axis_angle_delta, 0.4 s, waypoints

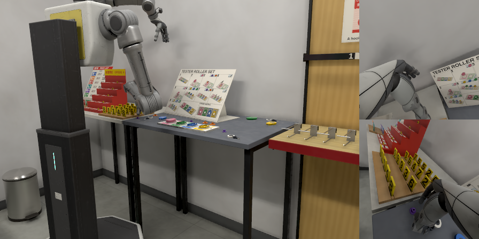R 469 23 878, -7 13 -99, 88 48 0, 14, tips 16 29 122, 18 72 123, 6 47 81, -11 43 72. L 674 -40 1348, 0 0 -100, -100 0 0, 104, tips 9 10 133, 25 -112 135, 7 -113 135, -11 -113 131. Base. Camera -953 -1141 1196, 84 51 -19, 51 -86 -3

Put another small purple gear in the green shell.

right position: -0.6 0.9 -2.6; gripper: 1.4; thumb: 0.0 0.0 0.0; index: 0.0 0.0 0.0; middle: 0.0 0.0 0.0; ring: 0.0 0.0 0.0
left position: 0.0 0.0 0.0
base: 0.0 0.0 0.0
